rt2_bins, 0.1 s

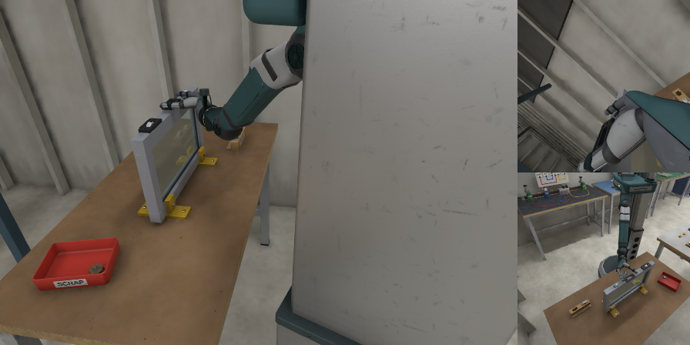R 280 696 1009, -29 96 3, 96 29 0, 62, tips 15 -5 124, 15 99 126, 7 44 74. Base. Camera -425 4 1343, 74 42 -53, 49 -87 -2

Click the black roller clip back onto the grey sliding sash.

0 128 128 126 126 129 128 90 128 128 128 128 128 128 128 128 128 128 128 128
